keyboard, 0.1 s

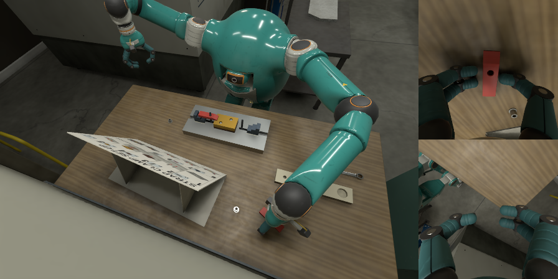R -343 496 731, 0 100 0, -94 0 -33, 36, tips 0 -27 129, 12 26 131, -12 25 131. L 140 657 107, 0 100 0, -75 0 -66, 32, tips 0 25 130, 12 -24 131, -12 -24 131. Base. Camera 660, -8 84 54, 100 9 0

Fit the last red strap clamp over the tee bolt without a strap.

R> x1 L> x6 thumb 0 -1 0 index 0 2 0 middle 0 2 0
